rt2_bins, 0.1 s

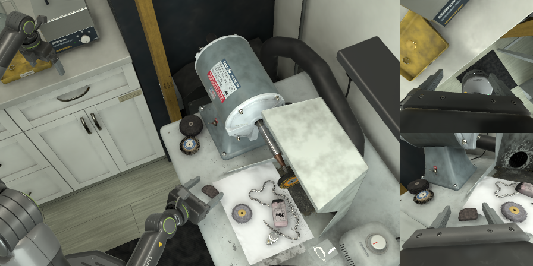R 442 -451 936, 86 -24 -46, -27 -96 0, 76. L 641 234 995, 0 0 -100, 0 -100 0, 110. Camera -10 -759 2151, 43 29 -85, 40 -91 -10

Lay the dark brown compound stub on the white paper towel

0 128 127 124 129 131 129 78 128 128 128 128 128 128 0
